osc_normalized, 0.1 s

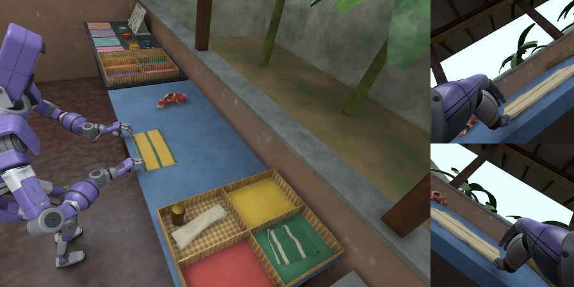R 538 -157 34, 75 13 -64, 64 11 76, 25, tips 15 27 124, 21 67 125, 4 67 125, -13 68 121. L 540 134 35, 75 -14 -64, -63 12 -77, 26, tips 15 -27 124, 21 -68 125, 4 -68 125, -13 -68 122. Base. Camera 406 -1084 1025, 41 63 -66, 89 -45 11

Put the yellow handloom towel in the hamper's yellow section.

[-0.003, 0.000, 0.006, 0.000, 0.000, 0.000, 0.46, -0.001, -0.006, 0.000, 0.000, 0.006, 0.000, 0.000, 0.009, 0.000, 0.000, 0.000, 0.000, -0.004, -0.001, 0.006, -0.001, 0.007, -0.007, 0.44, -0.001, 0.008, 0.000, 0.000, -0.008, 0.000, 0.000, -0.008, 0.000, 0.000, 0.000, 0.000, 0.000, 0.000, 0.000]
